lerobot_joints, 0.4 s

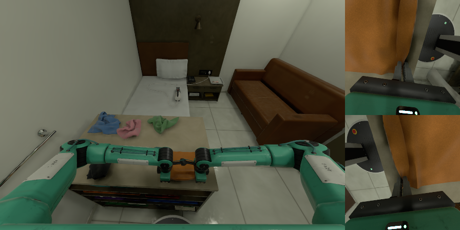R joints 61 40 -101 119 59 -76 -3, 380 -138 817, -7 0 -100, 100 -4 -7, 5. L joints 57 25 -96 112 59 -83 -3, 383 34 816, -7 0 -100, -100 5 7, 6. Torso joints 722. Base. Head 0 42. Camera 138 -1 1520, 74 0 -67, 0 -100 0
{"right_j1.pos": 61.0, "right_j2.pos": 40.1, "right_j3.pos": -101.2, "right_j4.pos": 119.1, "right_j5.pos": 58.9, "right_j6.pos": -76.5, "right_j7.pos": -3.1, "right_grip.pos": 4, "left_j1.pos": 57.4, "left_j2.pos": 24.8, "left_j3.pos": -96.4, "left_j4.pos": 111.5, "left_j5.pos": 58.7, "left_j6.pos": -83.5, "left_j7.pos": -2.6, "left_grip.pos": 6, "t1.pos": 722.3, "forward.pos": 0.0, "left.pos": 0.0, "turn_left.pos": 0.0, "pan.pos": 0.1, "tilt.pos": 42.1}

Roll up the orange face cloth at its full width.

{"right_j1.pos": 63.1, "right_j2.pos": 39.1, "right_j3.pos": -99.4, "right_j4.pos": 113.2, "right_j5.pos": 74.5, "right_j6.pos": -77.8, "right_j7.pos": -11.3, "right_grip.pos": 0, "left_j1.pos": 58.1, "left_j2.pos": 23.9, "left_j3.pos": -93.0, "left_j4.pos": 105.6, "left_j5.pos": 72.1, "left_j6.pos": -85.6, "left_j7.pos": -9.7, "left_grip.pos": 6, "t1.pos": 723.9, "forward.pos": 0.0, "left.pos": 0.0, "turn_left.pos": 0.0, "pan.pos": 0.2, "tilt.pos": 42.0}
